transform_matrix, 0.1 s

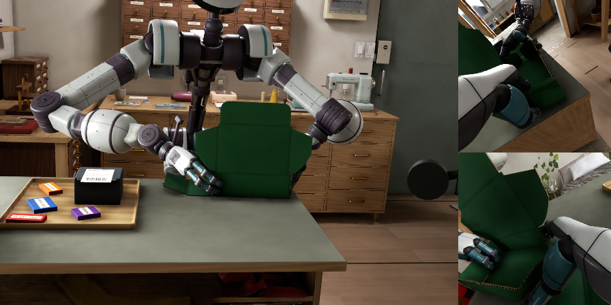R 695 -105 895, 19 86 -47, 98 -22 0, 119, tips 21 -28 142, 30 145 143, 6 143 146. L 749 102 887, 0 0 -100, 20 98 0, 3, tips 22 -49 151, 30 -72 153, 6 -74 153. Base. Camera 2173 -510 1361, -93 27 -24, 27 96 6
right matrix: 0.105 0.975 0.194 0.695 0.458 -0.220 0.861 -0.105 0.883 -0.002 -0.470 0.895; gripper: 0.119; thumb: 0.021 -0.028 0.142; index: 0.030 0.145 0.143; middle: 0.006 0.143 0.146
left matrix: -0.980 0.200 -0.003 0.749 0.200 0.980 -0.003 0.102 0.003 -0.004 -1.000 0.887; gripper: 0.003; thumb: 0.022 -0.049 0.151; index: 0.030 -0.072 0.153; middle: 0.006 -0.074 0.153
base: 0.000 0.000 0.000

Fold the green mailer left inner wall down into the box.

right matrix: 0.104 0.976 0.189 0.695 0.459 -0.216 0.862 -0.103 0.883 -0.003 -0.470 0.895; thumb: 0.021 -0.027 0.143; index: 0.031 0.142 0.145; middle: 0.006 0.142 0.146
left matrix: -0.980 0.199 -0.003 0.749 0.199 0.980 -0.003 0.102 0.003 -0.004 -1.000 0.885; gripper: 0.000; thumb: 0.026 -0.076 0.139; index: 0.029 -0.056 0.146; middle: 0.007 -0.065 0.149
